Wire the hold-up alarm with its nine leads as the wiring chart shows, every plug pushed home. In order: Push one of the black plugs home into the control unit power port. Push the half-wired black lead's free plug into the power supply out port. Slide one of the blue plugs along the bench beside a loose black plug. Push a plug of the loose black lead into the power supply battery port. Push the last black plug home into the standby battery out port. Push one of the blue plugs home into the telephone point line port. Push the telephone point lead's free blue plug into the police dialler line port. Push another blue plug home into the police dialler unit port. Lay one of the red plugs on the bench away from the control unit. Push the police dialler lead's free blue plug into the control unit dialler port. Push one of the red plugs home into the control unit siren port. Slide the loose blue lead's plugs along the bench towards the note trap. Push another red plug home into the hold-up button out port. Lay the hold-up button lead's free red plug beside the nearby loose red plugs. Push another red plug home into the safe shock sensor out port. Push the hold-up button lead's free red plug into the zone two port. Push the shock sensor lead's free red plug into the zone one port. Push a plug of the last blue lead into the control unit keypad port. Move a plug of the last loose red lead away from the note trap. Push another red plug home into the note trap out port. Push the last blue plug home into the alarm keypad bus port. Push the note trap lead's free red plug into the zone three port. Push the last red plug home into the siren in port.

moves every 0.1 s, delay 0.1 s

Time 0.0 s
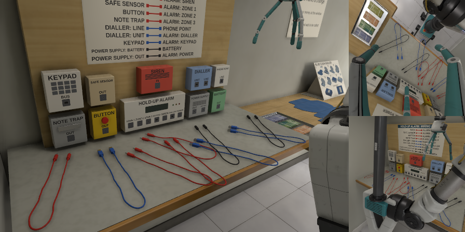C523 R601520486500600500425500434175t500404700i583548700m417548700e678490470

R500499498
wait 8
R499500499
R492507501t500506500i495497500m505497500
R485514504t500512500i490494500m510494500
R485514503t500512500i490494500m510494500
R490509502t500511500i491495500m509495500
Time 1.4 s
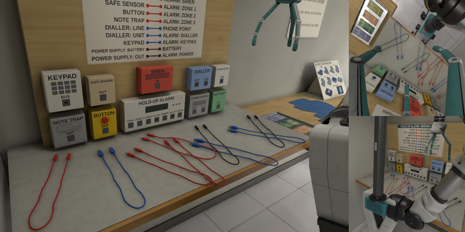C523 R598523487500600500425500434157t500415700i574542700m426542700e677490471

Rt500511500i490495500m510495500
Rt500511500i490495500m510495500
Rt500511500i491495500m509495500
Rt500511500i491494500m509494500
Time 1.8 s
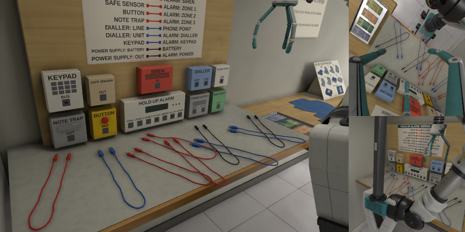C523 R597524487500600500425500434130t500429700i562536700m438536700e676490471

R500499498t500511500i491494500m509494500
Rt500511500i490494500m510494500
R500498496t500511500i490495500m510495500e500503505
Rt500511500i490494500m510494500
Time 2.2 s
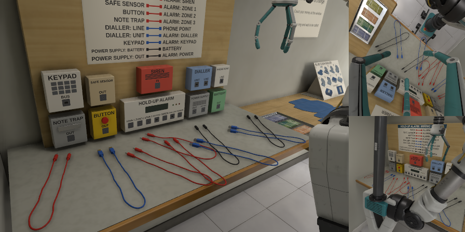C523 R597524487500600500425500434101t500444700i550529700m450529700e676491471

Rt500512500i490494500m510494500
Rt500512495i490494499m510494499
Rt500512484i490494488m510494488
Rt500512472i490494478m510494478
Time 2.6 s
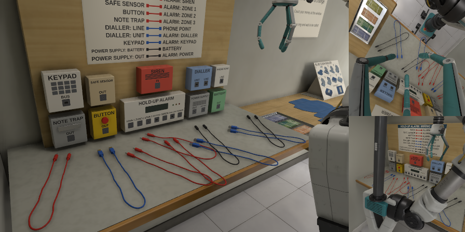C523 R597524487500600500425500434068t500461693i536521697m464521697e676491472

Rt500511474i490494471m510494471
Rt500511485i491495480m509495480
Rt500511495i491495490m509495490
R502498500501500501500t500506500i492495498m508495498
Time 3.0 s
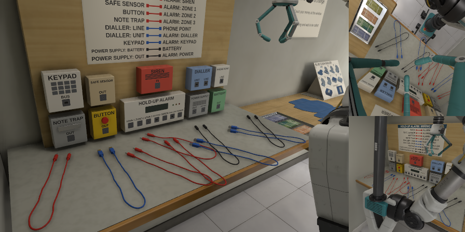C523 R597524487500600500425500434038t500476668i523513668m477513668e676491472

R505498502501499502500t500505500i495497500m505497500
R508498505501499503500t500502499i498499499m502499499e513505501
R512498507501498505500t500507497i495497497m505497497e518506500
R515498510501497506500t500501500i499500500m501500500e523507499
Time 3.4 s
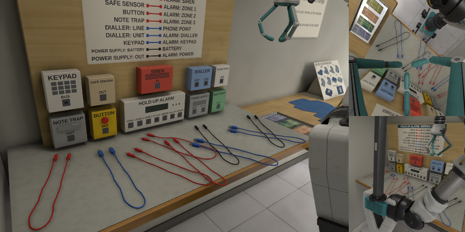C523 R599524489497600501426498433025t500482666i517509667m483509667e679492472

R519498512502496507500t500499501e528510500
R522499515503495508500e532513500
R524500517503495509500e536516500
R526501519503494511500e539520499
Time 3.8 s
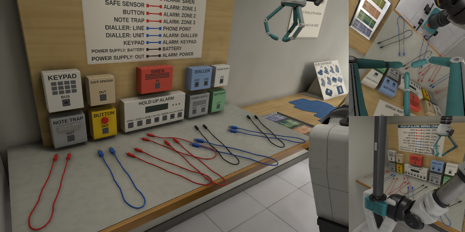C523 R605524494488599503430494429025t500481667i517510668m483510668e689495471

R528503520504493512500e542524499
R529505521504491513500e545528500
R529508521505490514500e546532501
R529510521506488515500e546537502
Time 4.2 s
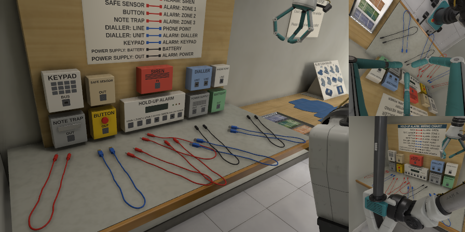C523 R613525501474596506438488423026t500481667i517510668m483510668e703503469

R527513521507487515500e545542504
R524516521508485516500e543547506
R519519520509483516500e540551509
R514522518510481517500e537555511
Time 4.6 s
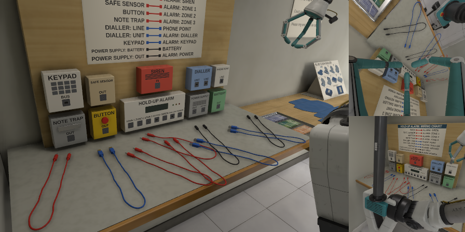C523 R621530508456590508453485413026t500481667i517510668m483510668e717517470

R508523516511480517500e532559515
R500524513512478517500e526562519
R492524510514476517500e519564523
R484524507516474517500e512565527
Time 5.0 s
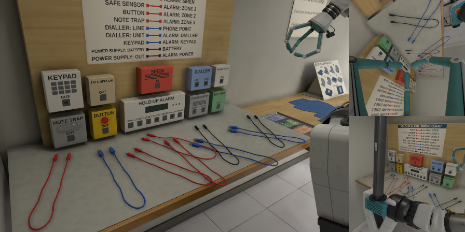C523 R621537513438578507478491403026t500481667i517510668m483510668e727535475

R478524504518472517500e504565531
R472523502520470516500e496564535
R467523501523468514500
R463524501525465512500e477554542
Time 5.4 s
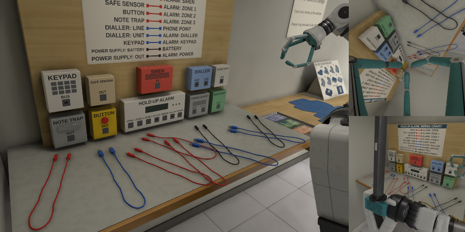C523 R613544515424565500510511401026t500481667i517510668m483510668e727555485

R459525501528463509500e469548544
R455526499531461508500e462540544
R451527497533459506500e455532544
R448526493535457505500e452519540
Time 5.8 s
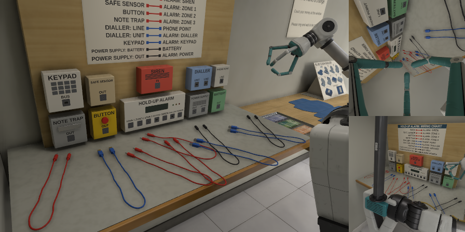C523 R599553515421561487546543423026t500481667i517510668m483510668e715570500

R445525489537456503500e447508538
R442523484539455503500e444498535
R442521479539454502500e444491531
R444520475540454501500e443485527
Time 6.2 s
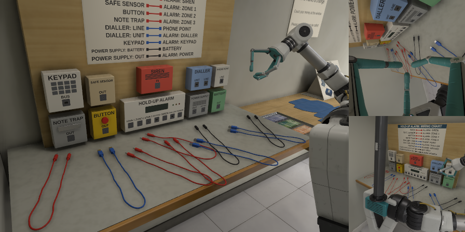C523 R582562511430567476571566477026t500481667i517510668m483510668e697572513

R447518474540454500500e441478523
R450517473540454499500e443472518
R454514474539455498500e444467513
R459514475538456496500e449460507
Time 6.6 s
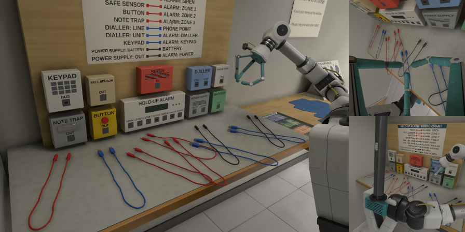C523 R566569504445580475567560543026t500481667i517510668m483510668e677563521

R464512478537458495500e452457502
R469511482535460493500e456457498
R474509486534462492500e460457494
R478507490532464491500
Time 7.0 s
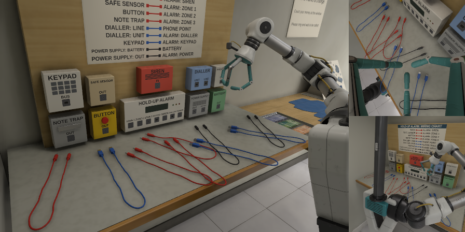C523 R556574499461591487540529587026t500481667i517510668m483510668e661549521

R483505493530466490500e468456486
R486503496528469489500e473456484
R489502500526473488500e476457482
R492499502524476488500e479462482
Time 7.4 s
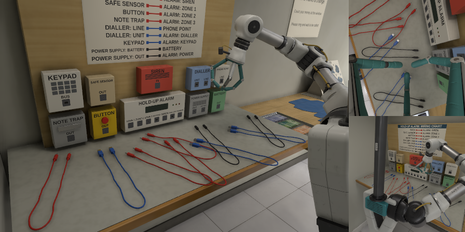C523 R551576500475597506507496600026t500481667i517510668m483510668e651534517

R494498503521479489500e482468483
R495497505519481489500e485472484
R497495505516484490500e487476485
R498495505514487491500e490480487
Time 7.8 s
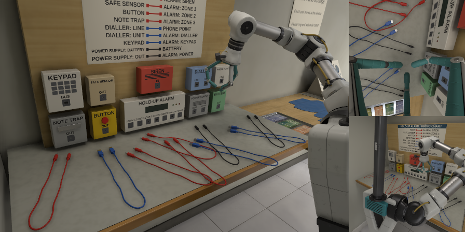C523 R550576502484596522483475595026t500481667i517510668m483510668e645524511

R499495504512490493500e493484489
R499496503509492494500e495487491
R500496502506494496500
hold
